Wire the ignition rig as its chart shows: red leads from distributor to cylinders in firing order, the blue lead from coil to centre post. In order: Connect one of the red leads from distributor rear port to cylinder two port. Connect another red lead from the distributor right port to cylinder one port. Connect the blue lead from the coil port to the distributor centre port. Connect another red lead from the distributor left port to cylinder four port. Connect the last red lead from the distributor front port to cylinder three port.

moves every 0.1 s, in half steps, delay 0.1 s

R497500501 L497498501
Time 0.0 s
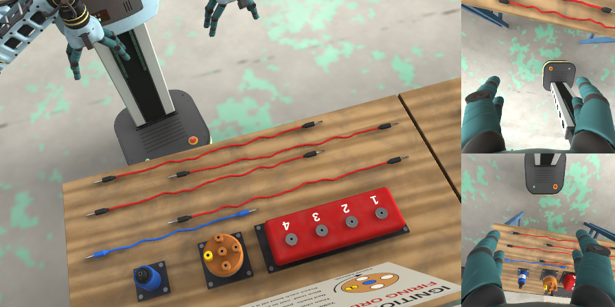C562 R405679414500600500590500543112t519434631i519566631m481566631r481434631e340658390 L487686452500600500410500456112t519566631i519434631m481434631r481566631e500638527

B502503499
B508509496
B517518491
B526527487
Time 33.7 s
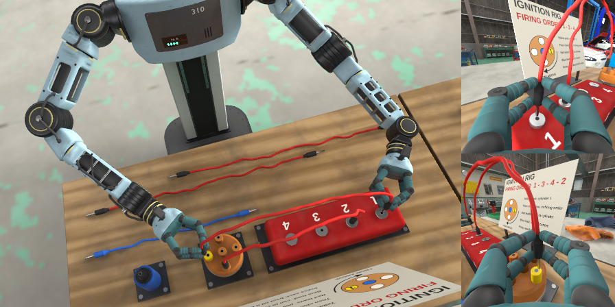C562 R466724303580500440440500420004t518489629i519509629m481513630r481487630e367701384 L586733333466499406406499534004t518512629i519492628m481487630r481513630e560716446

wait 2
L498498503
R501498503
R505500503 L499500502502500501500
R507502504 L500502500502500504500
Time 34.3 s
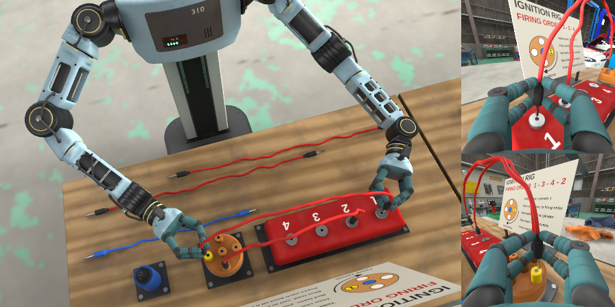C562 R466724303580500440440500420004t518489629i519509629m481513630r481487630e367701384 L585733333466499406406499534004t518512629i519492628m481487630r481513630e559716446

R507504504 L500504500
R504506505 L499506502
R502506504 L499506502
R501508503 L497508501
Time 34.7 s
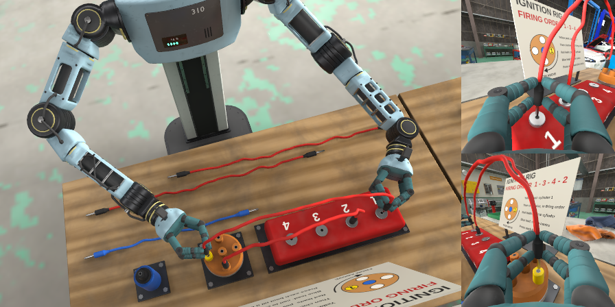C562 R468725304580500440440500420004t518489629i519509629m481513630r481487630e368702384 L586734333466499406406497534004t518512629i519492628m481487630r481513630e559716445

R501510503 L497508501
R499510502 L497510501
R497512501 L499510502
R497512501 L501510503
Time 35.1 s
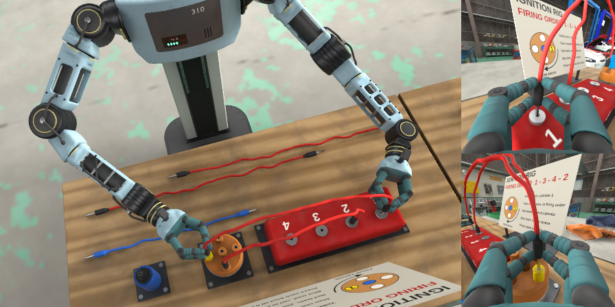C562 R468727304580500440440500420004t518489629i519509629m481513630r481487630e369703384 L586736333466499406406497534004t518512629i519492628m481487630r481513630e559716443

R497512501 L501512503m500515494
R497512501 L500512500
R497508501 L499510502502500501500m500515494r500483493
Rr500517493
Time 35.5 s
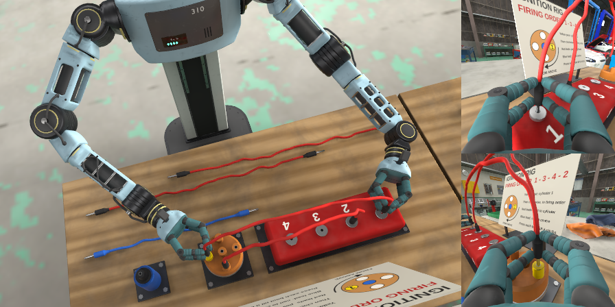C562 R468729304580500440440500420004t518489629i519510629m481513630r481487630e369703384 L586738333466499406406496534004t519512629i519492628m481488630r481514630e558715441

hold
R500502500 Li500510495
hold
hold
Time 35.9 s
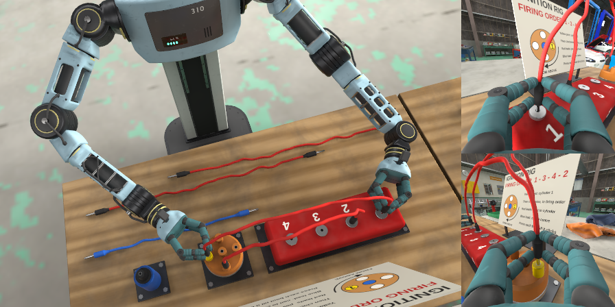C562 R468729304580500440440500420004t519489629i519510629m481513630r481487630e369703384 L586738333466500406406496534004t519512629i519492628m481487630r481514630e558715441

L499498502
hold
hold
hold
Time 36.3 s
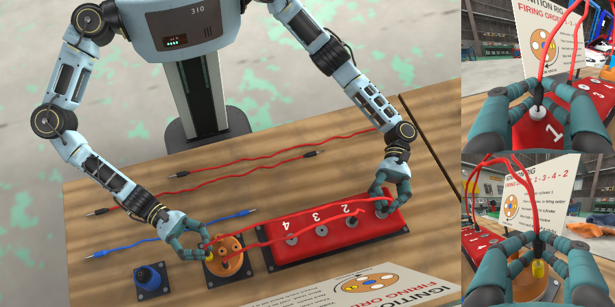C562 R468729303580500440440500420004t519489629i519510629m481513630r481487630e370703384 L586738333466500406406496534004t519512629i519492628m481488630r481514630e558715441

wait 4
Lt500493498i500510496
Rt500503499i500494498m500490496r500511496 Lt500496499i500505498m500510496r500489496
Rt500497501i500503501m500499499r500502499 Lt500502501i500496501m500501499r500498499
Rt500493502i500508502m500505501r500496501 Lt500505502i500490503m500495501r500504501
Rt500493502i500509502m500505501r500495501 Lt500506502i500490503m500494501r500504501
Ri500507502m500505501 Lm500495501r500504501
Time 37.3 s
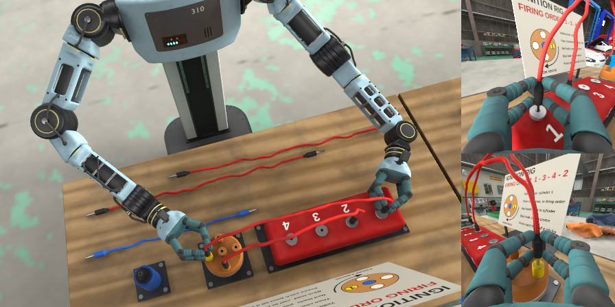C562 R468729303580500440440500420012t519485630i519513630m481515630r481484631e370703384 L586738333466500406406496534012t518515631i519487630m481485630r481516631e558715441

R499494502i500503501m500503500r500497500 L496496502t500502500m500497501
R502480501m500501500r500499500 L495486501498500496500i500499500m500499500r500501500
R504470500 L494480499497500494500
R504474500r500501500
